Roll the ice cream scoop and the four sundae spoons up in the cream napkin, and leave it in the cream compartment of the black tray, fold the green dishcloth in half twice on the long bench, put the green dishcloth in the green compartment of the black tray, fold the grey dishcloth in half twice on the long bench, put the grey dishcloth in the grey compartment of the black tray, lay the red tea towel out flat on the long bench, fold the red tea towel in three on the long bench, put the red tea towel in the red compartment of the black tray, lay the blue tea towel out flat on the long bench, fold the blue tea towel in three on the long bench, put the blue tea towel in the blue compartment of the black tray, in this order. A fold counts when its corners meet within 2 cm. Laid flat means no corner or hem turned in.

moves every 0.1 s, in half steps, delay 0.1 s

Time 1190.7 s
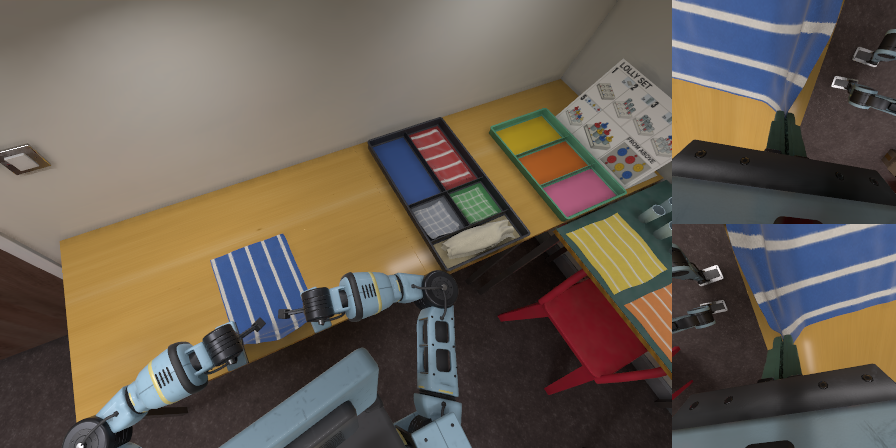C562 R494760311494599513460486590002e573717317 L442760288494599513541514410002e384718235

B539500499
B549500499
B552500499
B547500500
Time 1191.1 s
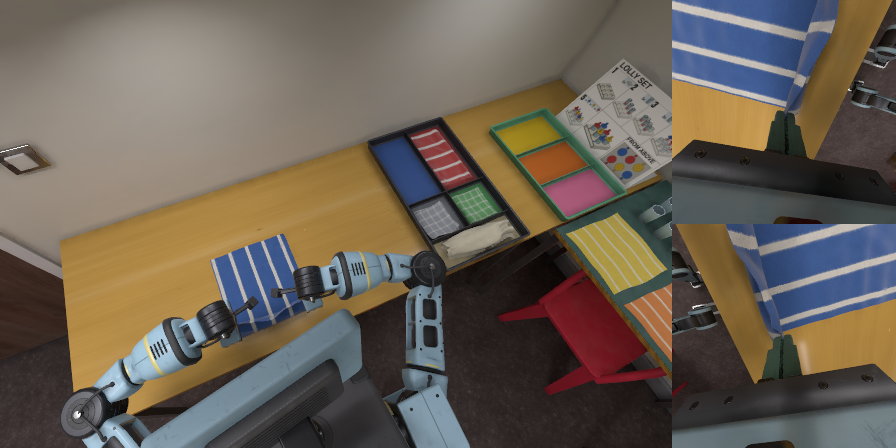C562 R487760328494599513460486591002e567717330 L435761304494599513540514410002e378718249

B536501500
B520501500
hold
R503496493 L503496493
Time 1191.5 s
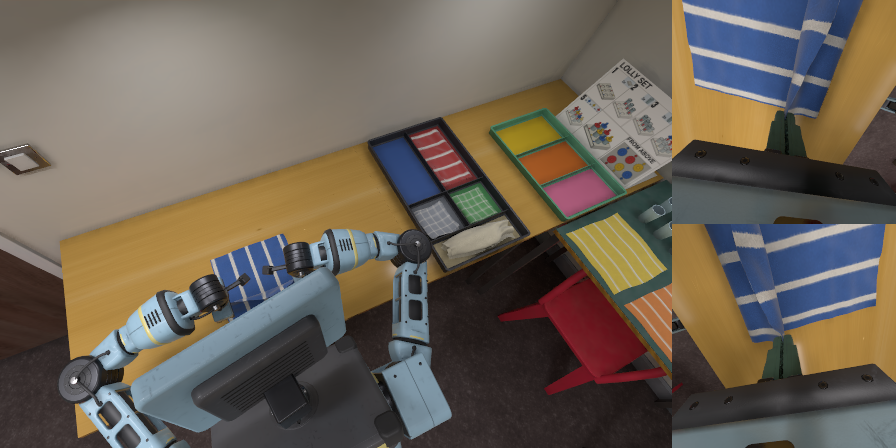C562 R481760340494599512460486591002e560717345 L429761317494599512540513410002e372718264

hold
hold
hold
hold
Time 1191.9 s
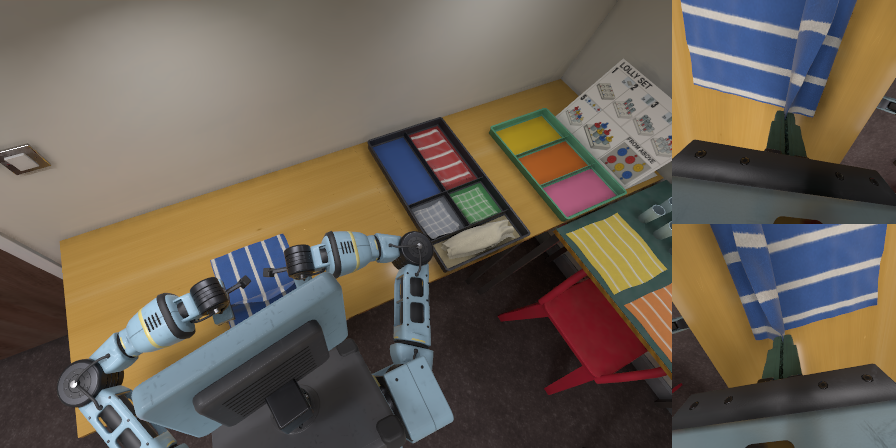C562 R482760339494599513460486590002e560717344 L430760316494599513540514410002e372718263

hold
R499504504494500498500 L499504504494500498500
R495508507489500496500 L497508507489500496500
R494514510481500493500 L496516509482500491500
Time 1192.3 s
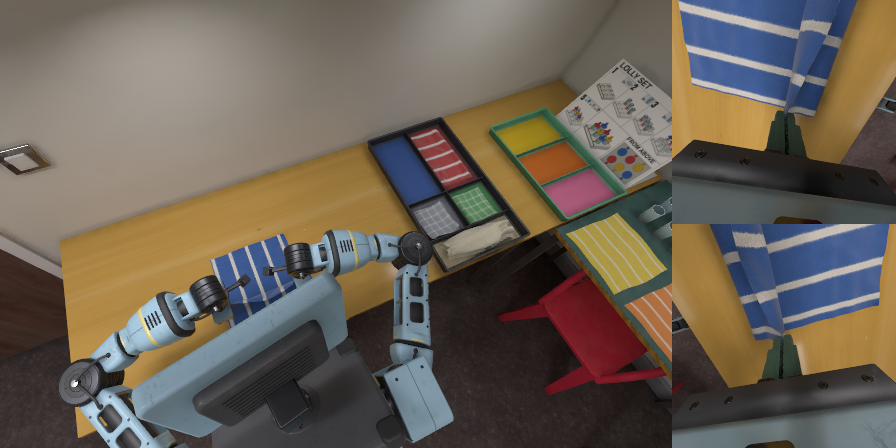C562 R482761339495599510460489591002e560717344 L429761316495599510540511409002e372719263

R495516513478500489500 L494520510478500489500
R494518515476500489500 L492520514476500491500
R494518515476500489500 L494518515476500491500
R494520515476500489500 L495518513476500489500
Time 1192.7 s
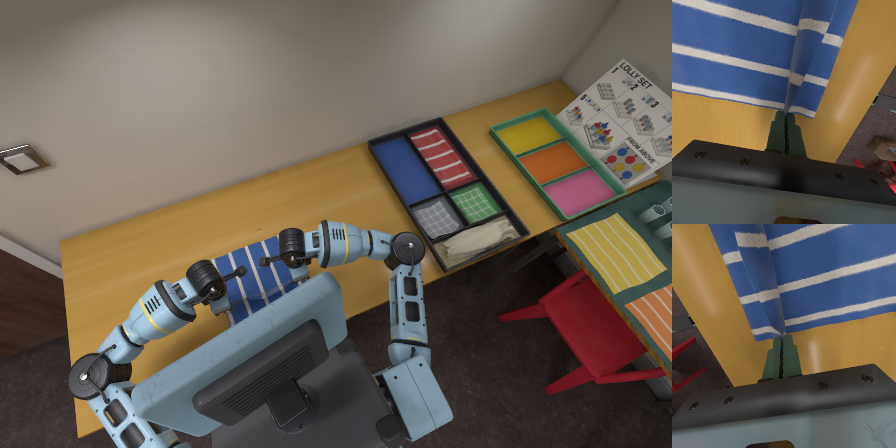C562 R480764342503600494460507591002e556720345 L428765319502600494541493409002e374722266

R495520513476500491500 L493518512476500489500e517502517
R496520511476498491500 L491518512476500491500e519492518
R496520511476498489500e468504500 L491516512476500491500e520496521
R493522512475500488500e464494499 L492518510476500489500e522500521
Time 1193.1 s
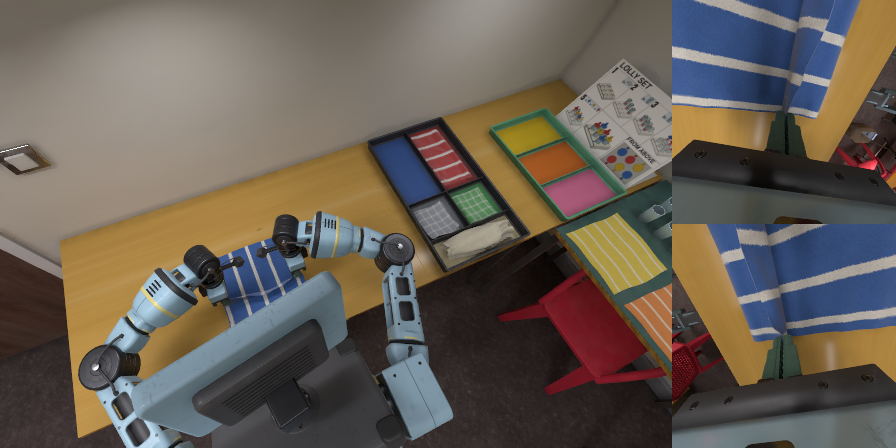C562 R479768345510596475460527588002e550723345 L427769321510596475539473412002e378722270

R492518514476500489500e460492497 L494518510476500489500e527496523
R495516513476500489500e461492496 L495518513476500489500e533494526
R498522510476500489500e459498495 L498522512476500491500e536500529
R496522511476500491500e455502493 L496522509476500491500e538504530
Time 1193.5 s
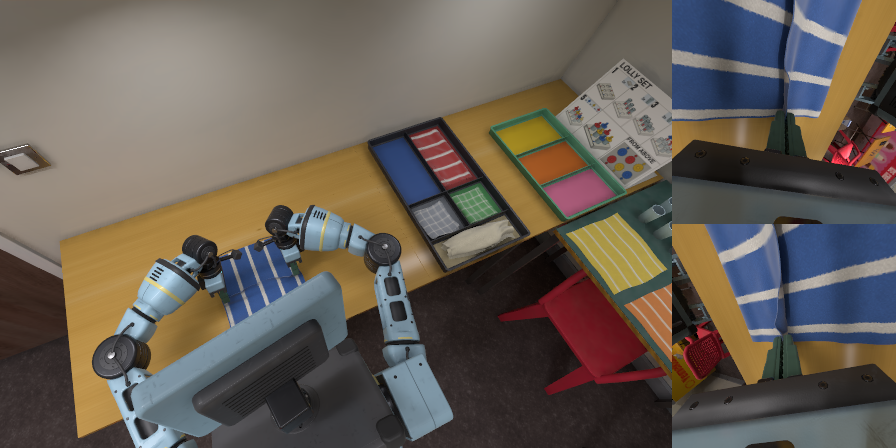C562 R478773348519589458464546581002e541722344 L425773324519589458536454419002e384722275

R494518510478500491500e450504491 L496520509478500489500e539506528
R495514509482500491500e455506489 L495516509482500491500e536506523
R496512505488500493500e467506491 L496512505487500495500e530506518
L499506502
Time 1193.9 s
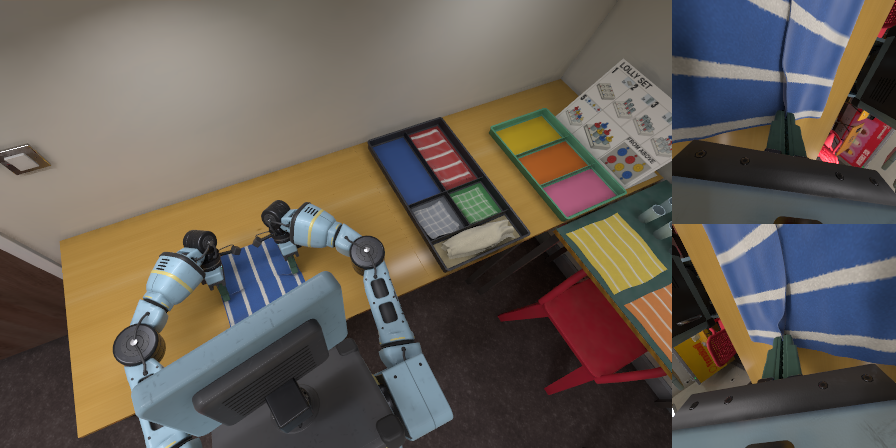C562 R477776350524580445467560573002e531723343 L424777326524580445532440427002e392723281

R500502500498500499500
L500500500
R500500500
L498502499498500499500
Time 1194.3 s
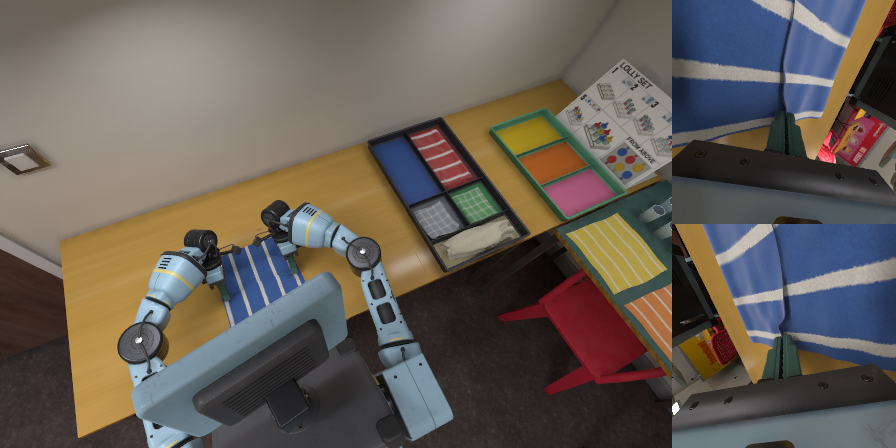C562 R477777350525579444468562572002e529724342 L424777326525579444532439428002e394724282

L500500500
hold
R501500498
hold
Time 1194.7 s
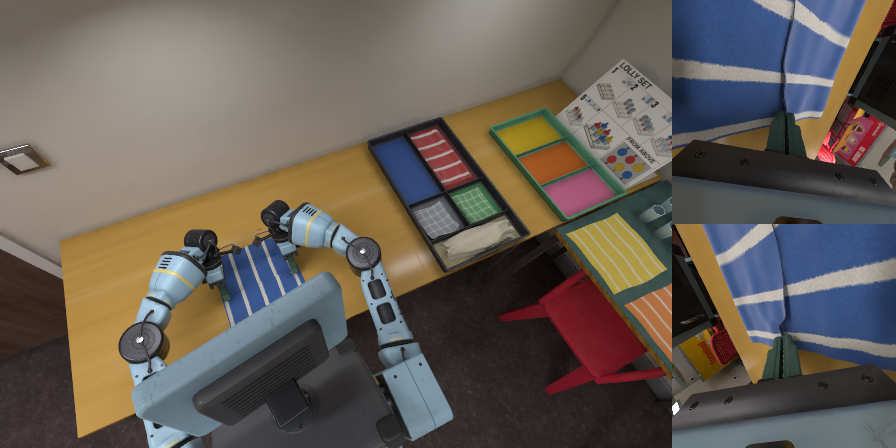C562 R477777350525579444468562572002e529724342 L424777326525579444532438428002e394724282

hold
hold
R501498496500500500514 L500498496500500500515
R503496493500500500516e506488502 L501494492500500500516
R504494491 L504494491
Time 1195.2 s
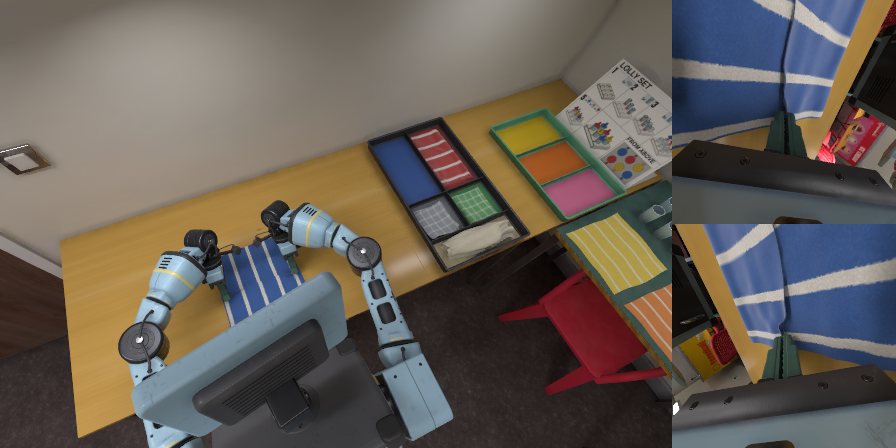C562 R477777350525579444468561572002e530723342 L424777326525579444532438428009e393724282

R502492494500500500503 L503494493
R497490501 L500488500
R495486509 L497482507e509484505
R493482512 L495480513
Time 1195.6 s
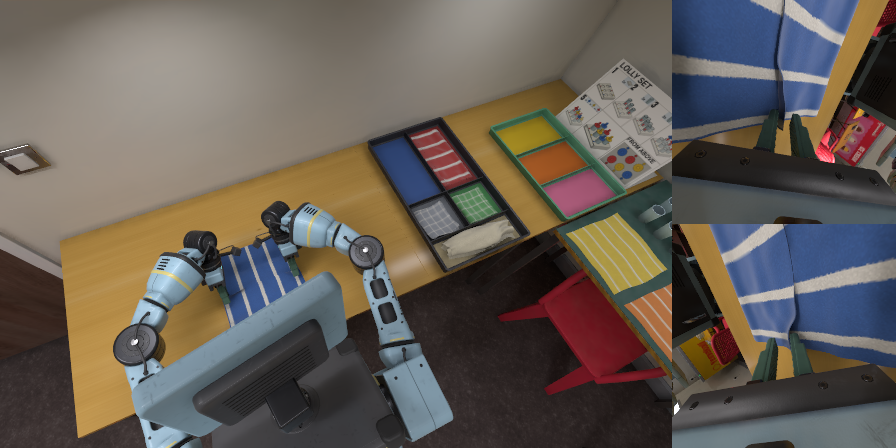C562 R477775349525579444468561572019e530721342 L425775324525579444532439428018e392723281

R495482513 L494480515500500500505
R496482511e485486494 L495484513
R496482511500500500503e487484495 L496484511502500501500
R494482510507500503500 L496486511507500503500e500482500
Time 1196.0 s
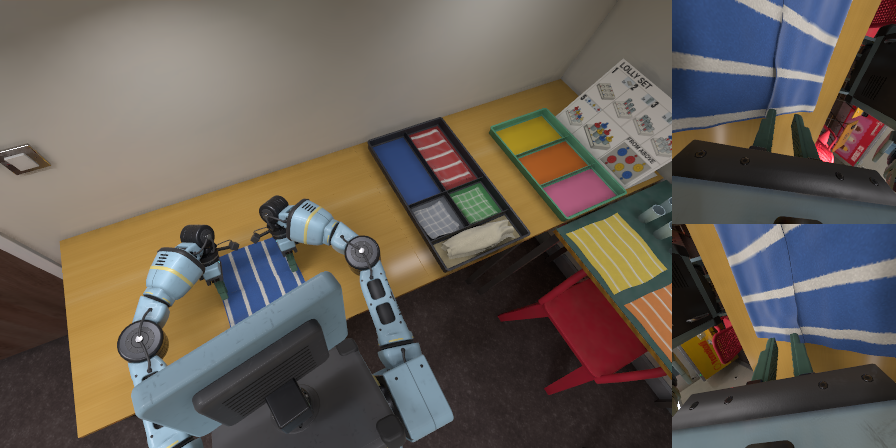C562 R476771351525579444468562572019e527719341 L424771327525579444532438428023e395720283

R494486510515500506505 L494488510512500507503e490474492
R494478515524500511500 L492478516524500511500
R493480519527500513505 L490478520529502513505
R491476524531500514500 L491474524532500512500
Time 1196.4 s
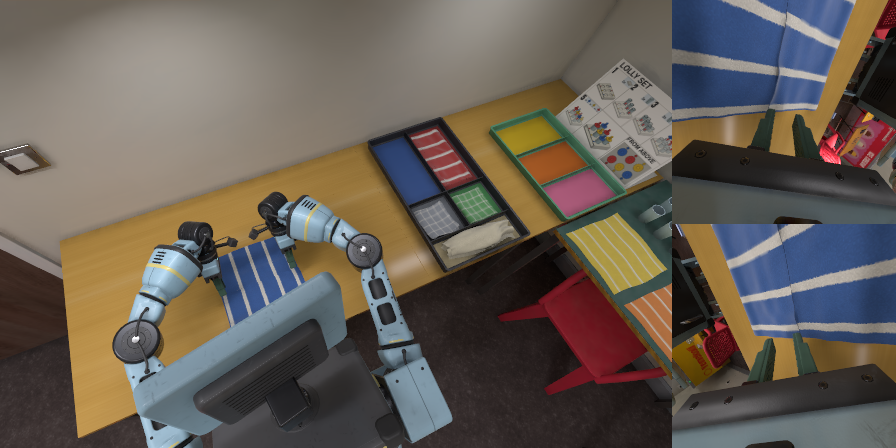C562 R475768354521585452465552578026e530715342 L422768330521585452535448422026e393715282

R488478525533500515505 L491478524532500512505
R487478527533500515500 L485478527533500515500
R487478529531502514505 L485478528533500515505
R486478531531500514500 L485478528532500512500
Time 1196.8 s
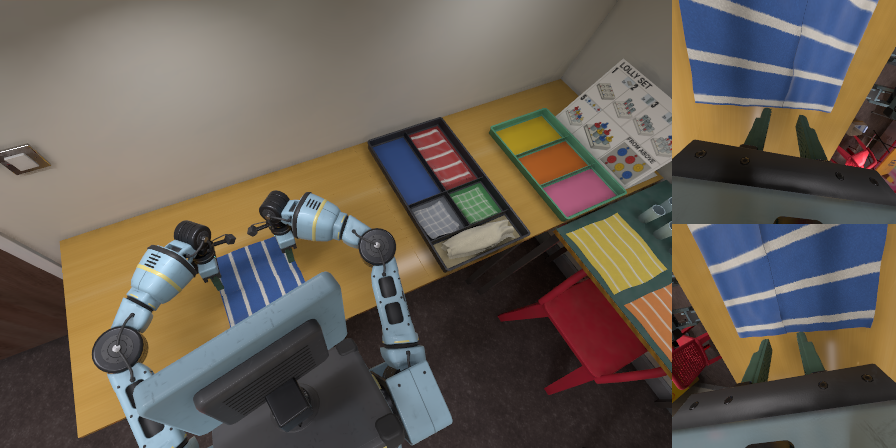C562 R472763359511596474461528587036e536707342 L420763335511596474539472412036e389707277

R486478531531500514503 L487478529532500512503
R489482524526500510500 L490482526525500512500
R493486517519500507500 L493488519518500509500
R498494510509500504500e509486499 L496496511509500504500
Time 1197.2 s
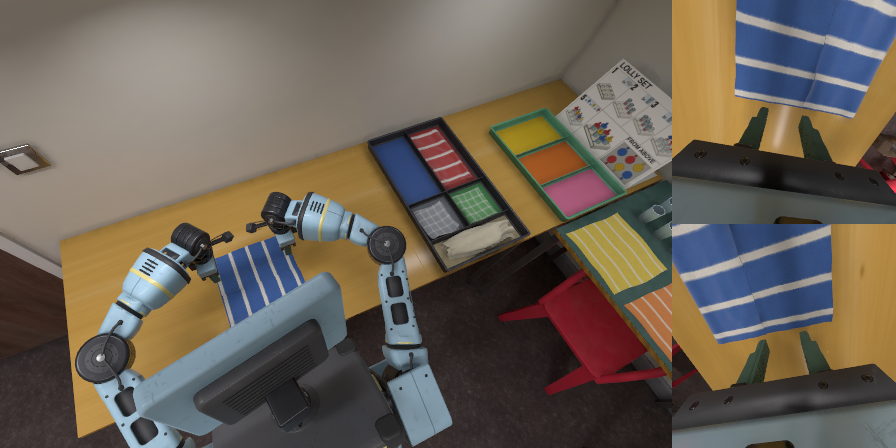C562 R469758365502600496459505591044e541702342 L417758341501600496540496409044e386702273

Re504490500
hold
hold
hold
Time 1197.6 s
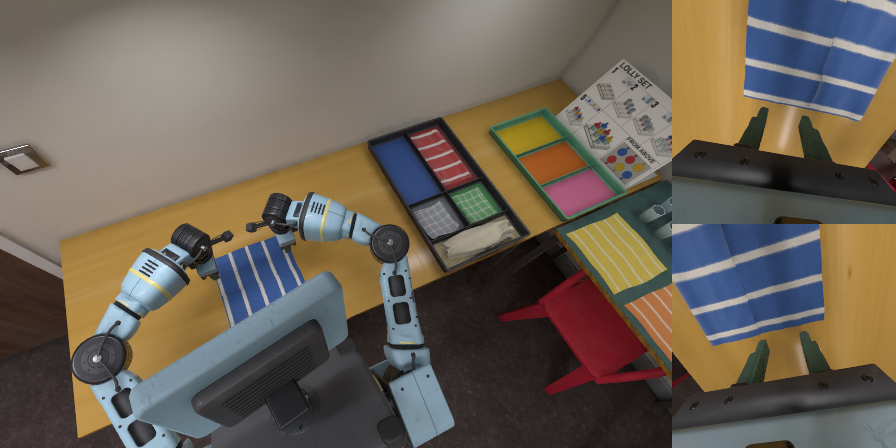C562 R469757367500600500459500591044e542701341 L416758343500600500540500408044e385700272

hold
L501498498
hold
L501500498
hold
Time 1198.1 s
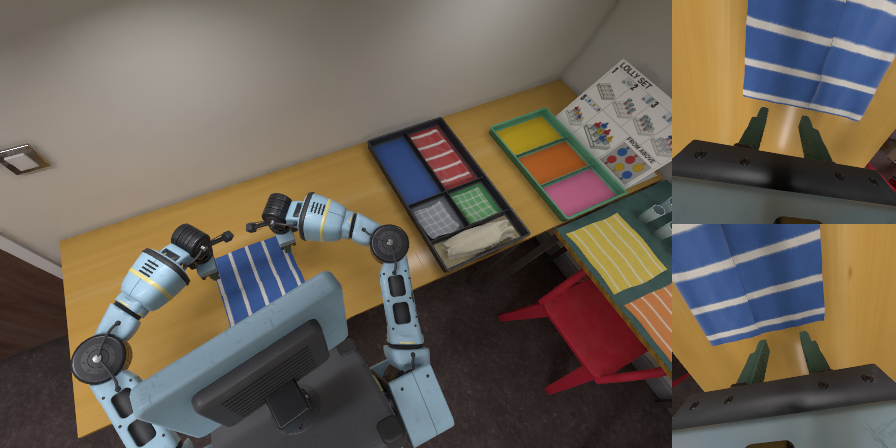C562 R469757367500600500459500591044e542701341 L416758343500600500540500408044e385700272

hold
hold
B495500500
B484500500
B468499501
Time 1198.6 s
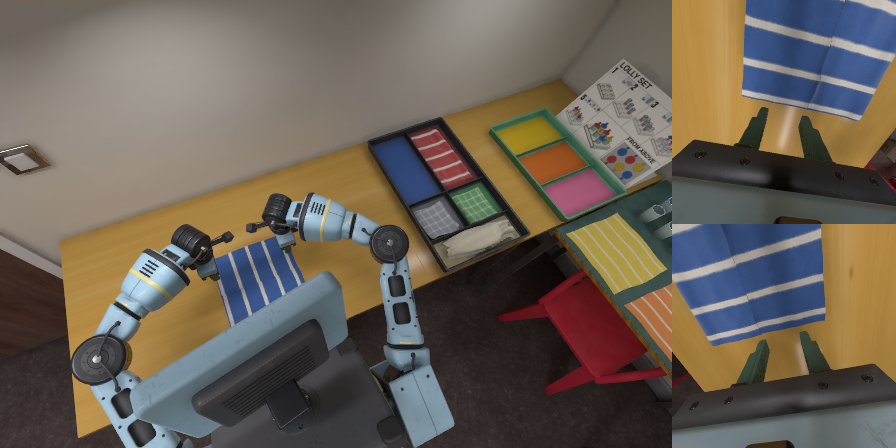C562 R469758366500600499459501591044e542701341 L417758342500600500540500408044e386700272

L503494493502500501500 B455499501
L503494493 B448499501
B449499501
B456499501
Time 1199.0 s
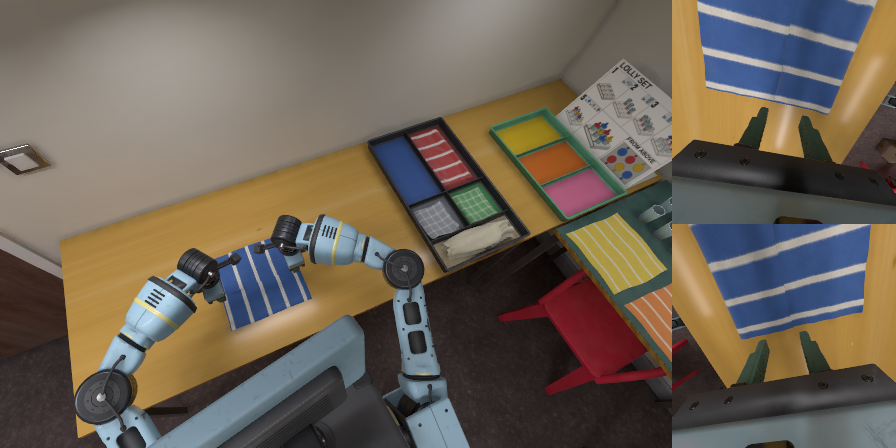C562 R478757347500600500459500591044e549701325 L425757323500600500541500409044e393700256

R499502504 B470499501
B487499501
hold
hold
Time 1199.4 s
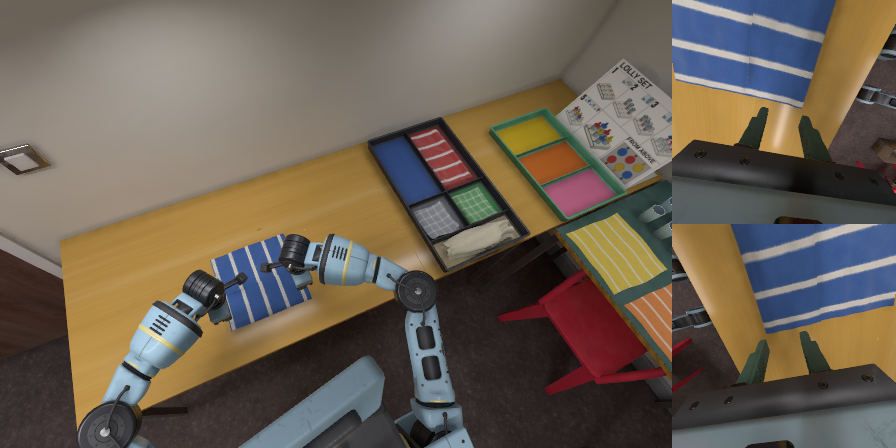C562 R482757337500600500459500591044e555700313 L430757312499600501541501409044e399700242

hold
hold
hold
hold
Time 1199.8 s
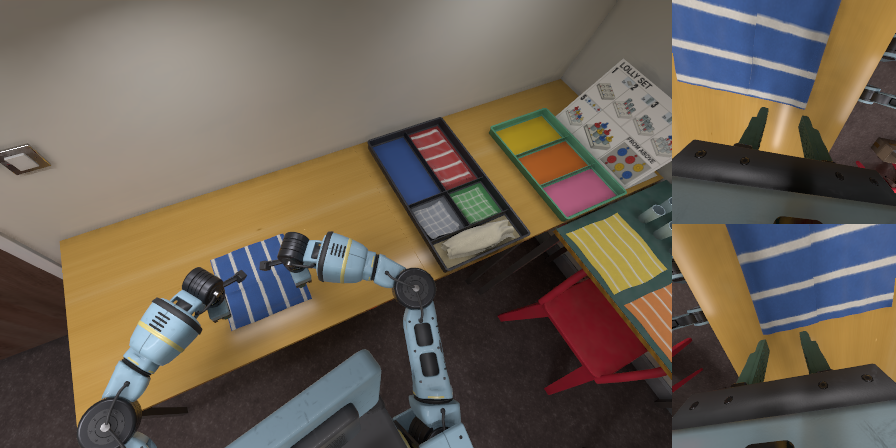C562 R482757338500600500459500591044e555700313 L429757314500600500541500409044e398700243

hold
R500510500 L499510502
R500520500 L499522502
R500534504 L498536506
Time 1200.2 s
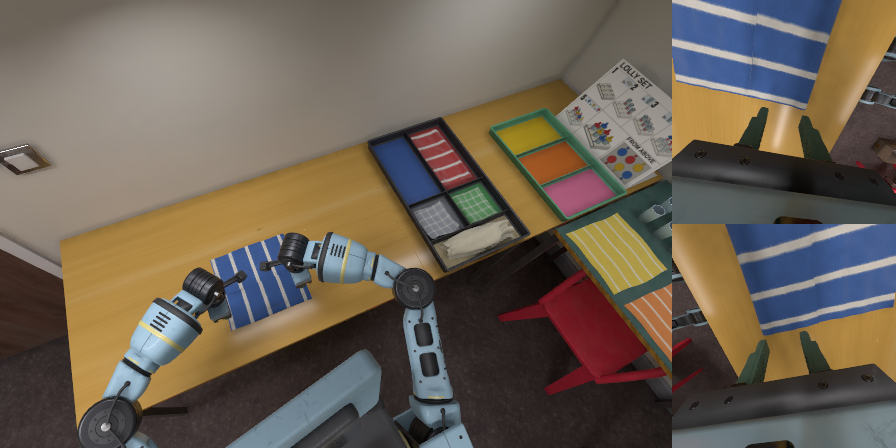C562 R482759338500600500459500591044e555701313 L429759314500600500541500409044e398700243

R500544506 L497546507
R502550505 L498550506
R503548503 L500550504
R502548501 L501548503
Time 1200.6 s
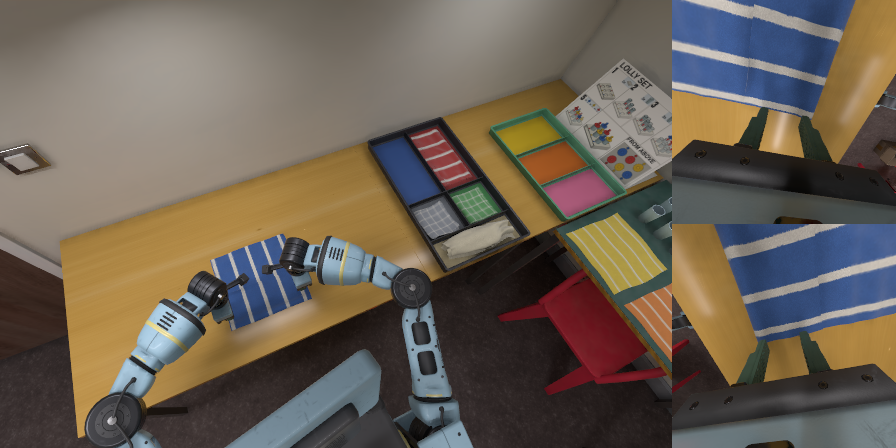C562 R482768339500600500459500591044e555705314 L429769315500600500541500409044e398705244

R500548500 L499548502
R499540502 L500538500
R499528502 L500526500
R500514500 L501514498
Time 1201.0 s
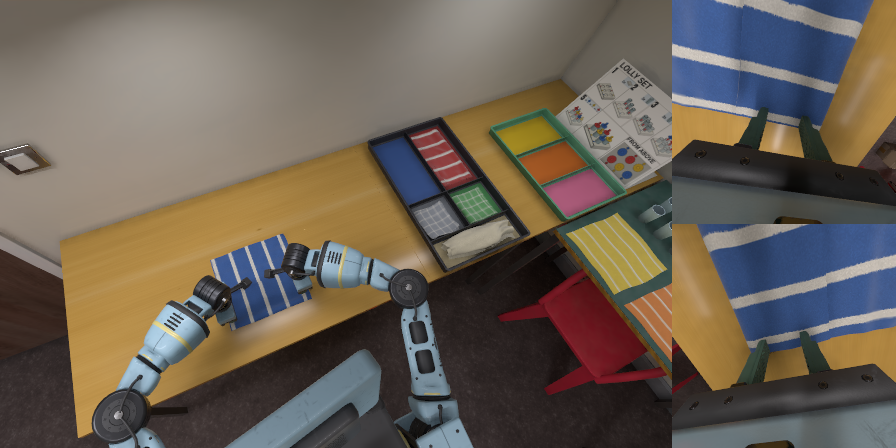C562 R482777339500600500459500591044e554710315 L429778315500600500541500409044e398710246

hold
hold
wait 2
R500500500500502500500
R499500502 L499500504
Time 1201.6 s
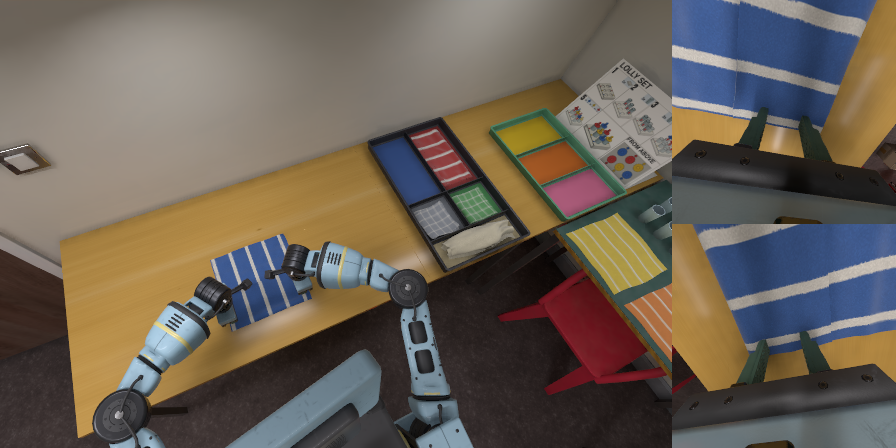C562 R482778339500600500459500591044e554711315 L429779315500600500541500409044e398711246

hold
hold
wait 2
R500502500
L500502500
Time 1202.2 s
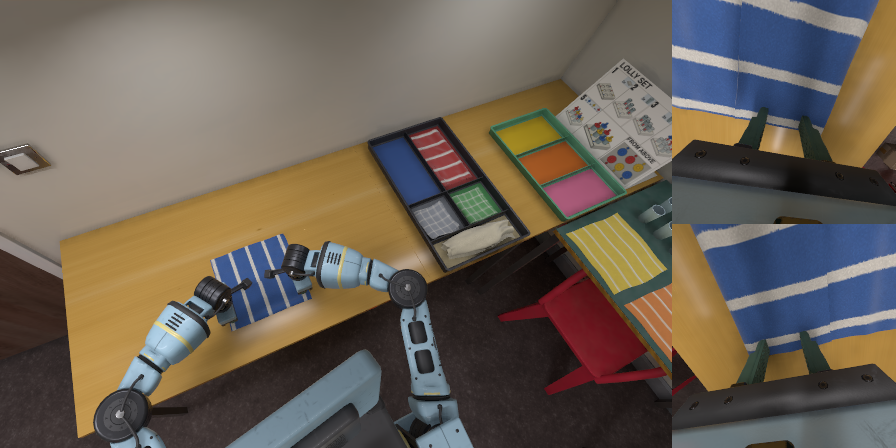C562 R482778339500600500459500591044e554711315 L429779315500600500541500409044e398711246

R500504500 L500504500
R500504500 L501506498
R502506494 L502506494
R506506490 L504506489
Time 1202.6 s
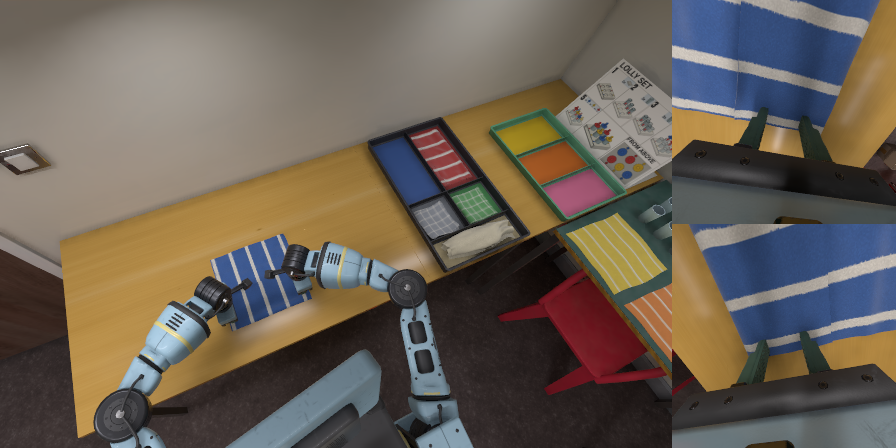C562 R482779339500600500459500591044e554712315 L429780315500600500541500409044e398711246

R509506482 L507506481
R511506476 L509504476
R512506475 L512504475
R512504475 L512506475
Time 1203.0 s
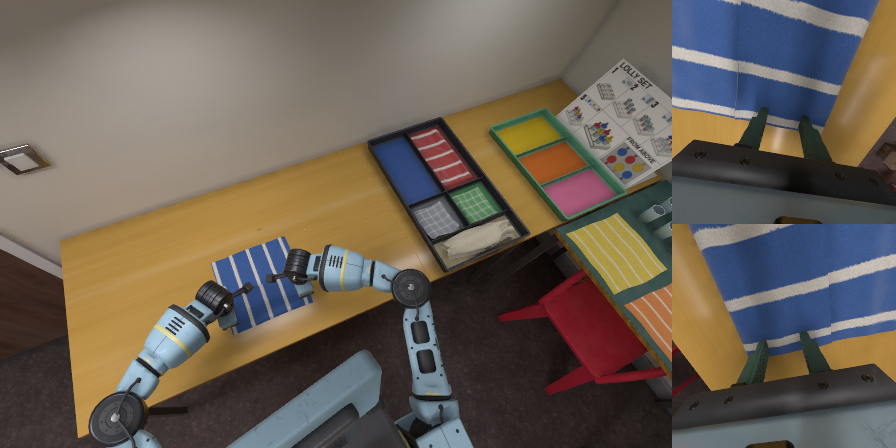C562 R483779336500600500459500591044e557711316 L430780312500600500541501409044e396710244

R513504473 L512506475
R515506473 L510504474
R513506473 L510504474
R513504473 L511506472
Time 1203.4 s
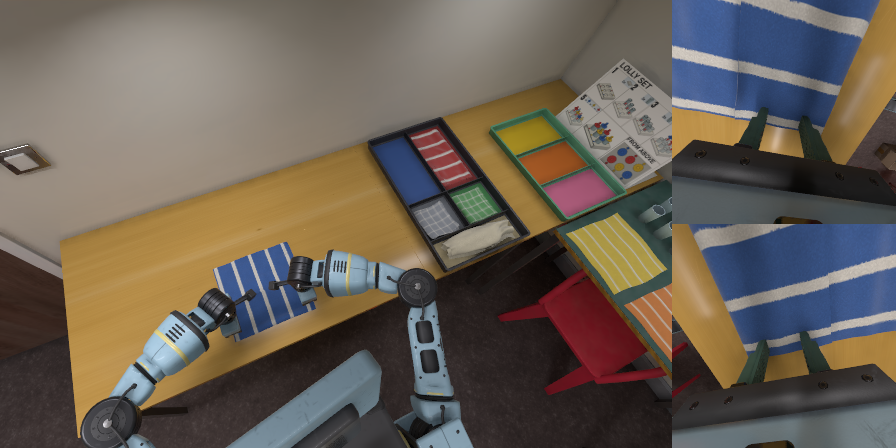C562 R486779331500600500459500591044e560710316 L433780307500600501541501409044e394709242

R512504475 L511504472
R512506475 L510504474
R513504473 L510506474
R513504473 L512504475
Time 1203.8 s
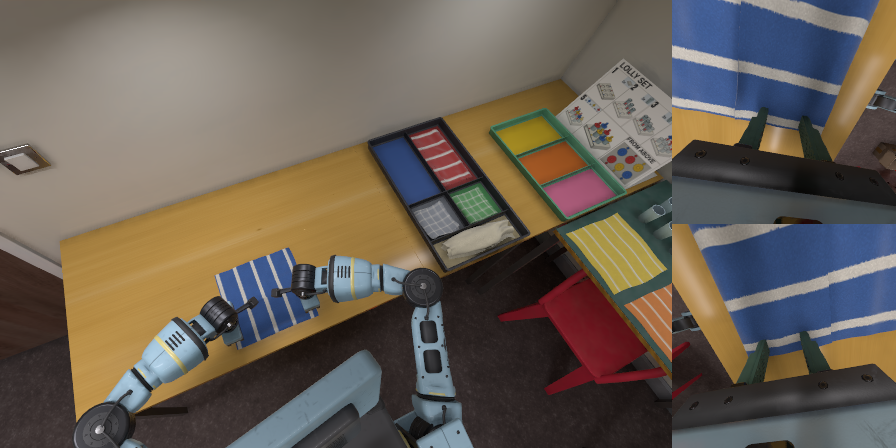C562 R488779325500600500459500591044e563710316 L435780301500600501541501409044e392709239

R512504475 L512504475
R512504475 L510506474
R513504473 L510504474
R513504473 L513504473
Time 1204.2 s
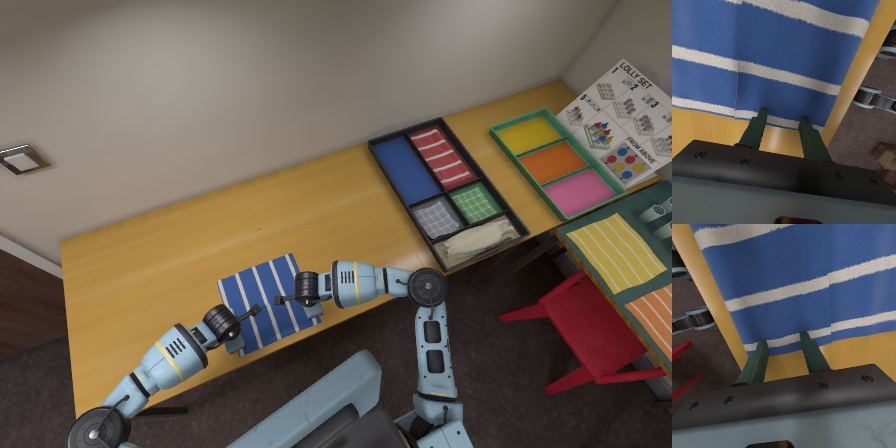C562 R491779320500600500459500591044e566709316 L437780296499600501541501409044e390708237

R512504475 L513506473
R512504475 L510504474
R513504473 L510504474
R512504475 L510504474
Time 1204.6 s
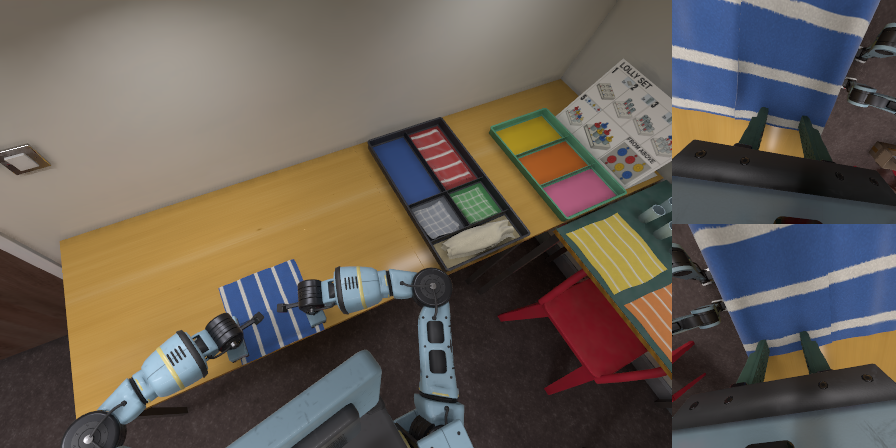C562 R493779314500600500459500591044e568709316 L440780291500600500541501409044e388707236

R511504478 L510504480
R508504484 L506504485
R505504491 L504504491
hold
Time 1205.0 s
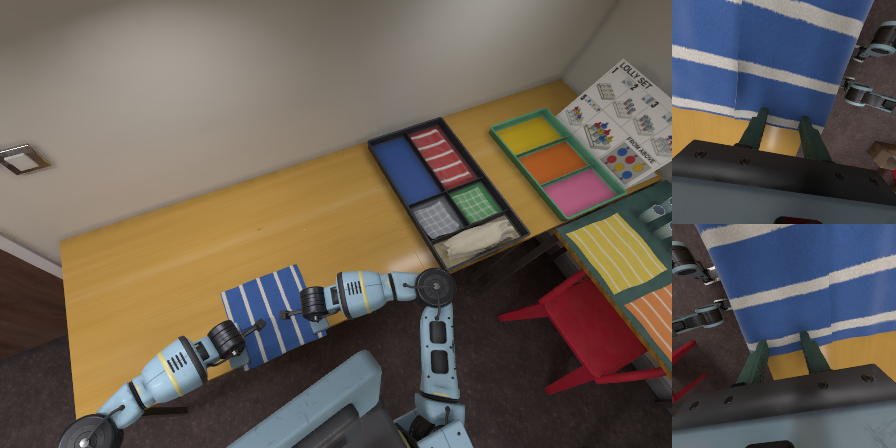C562 R495779310500600500460500591044e570708315 L442780286500600500541501409044e387707234

hold
hold
R501496498504500501504 L501496498502500501504
R500486494507500503509 L502486494506500502509
R504476489512500507500 L505476487513500505500
